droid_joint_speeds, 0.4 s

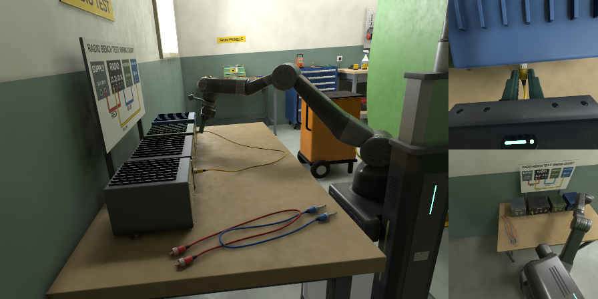R joints -59 59 28 10 76 -31, 476 651 59, 1 33 -94, 100 -1 0, 15. Torso joints 326. Base. Camera -857 632 414, 94 -6 -33, -9 -99 -6

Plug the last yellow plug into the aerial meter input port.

[0.00, -0.01, 0.01, 0.01, -0.01, 0.00, 0.75, 0.000, 0.000, 0.000, 0.000]
